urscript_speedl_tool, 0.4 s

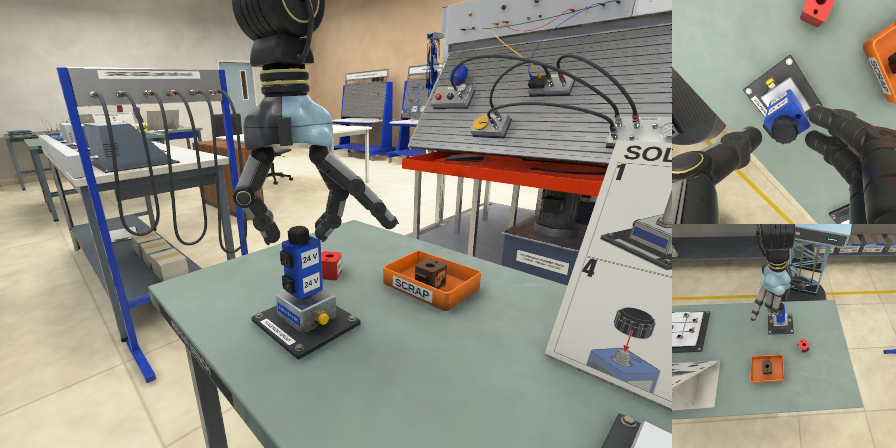R -62 170 486, 0 100 0, 100 0 6, 48, tips 0 -37 175, 30 34 178, 0 34 178, -30 125 157. Camera 1135, -1 33 95, 100 4 0

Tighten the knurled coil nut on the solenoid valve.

speedl(in_tool([0.009, 0.013, -0.001, -0.01, 0.00, -1.70]), a=5)
rq_move(175)
set_thumb([0.000, 0.000, 0.000])
set_index([0.000, 0.000, 0.000])
set_middle([0.000, 0.000, 0.000])
set_ring([0.000, 0.000, 0.000])
